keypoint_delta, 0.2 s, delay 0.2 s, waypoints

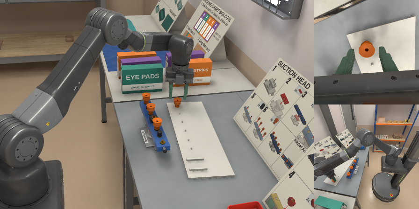R 115 750 1310, 0 100 0, 100 0 -4, 48. Base. Camera 809, 2 52 85, 100 -4 0

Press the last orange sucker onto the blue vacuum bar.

R501520501500500500500500499 B500500500
